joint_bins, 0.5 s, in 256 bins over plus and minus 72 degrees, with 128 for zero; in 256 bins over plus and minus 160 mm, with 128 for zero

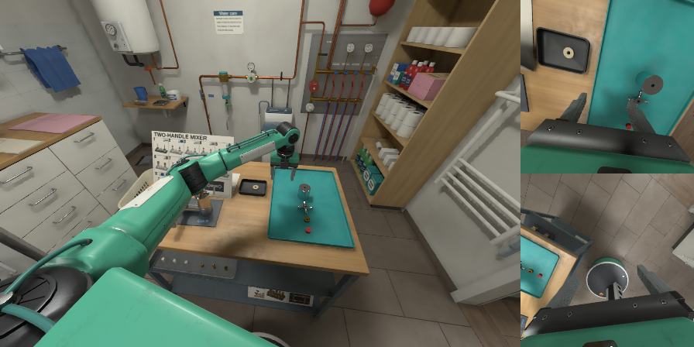R joints 100 83 -82 123 -79 104 -104, 420 -422 1142, 0 0 -100, -57 -82 0, 110. L joints 70 21 -64 72 67 -101 60, 705 136 972, -1 1 -100, 27 -96 -1, 76. Torso joints 680. Base. Camera 135 28 1480, 71 26 -65, 35 -94 0

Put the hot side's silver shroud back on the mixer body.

128 128 128 128 128 128 128 255 133 99 125 87 121 138 119 175 128 128 128 128
